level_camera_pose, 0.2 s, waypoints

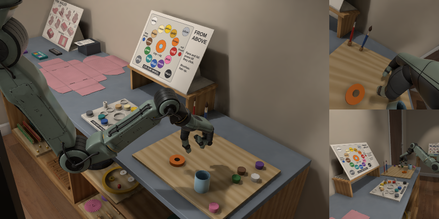R 124 727 960, 2 100 2, 91 -3 42, 21, tips 19 28 148, 20 84 150, 8 52 90, -13 49 79. Base. Camera 831, 1 51 86, 100 -2 0
R531682490502600502591497542021t500500500i500500500m500500500r500500500 B500500500

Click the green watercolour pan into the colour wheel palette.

R542682484503600501597496523021i499499500m500501500
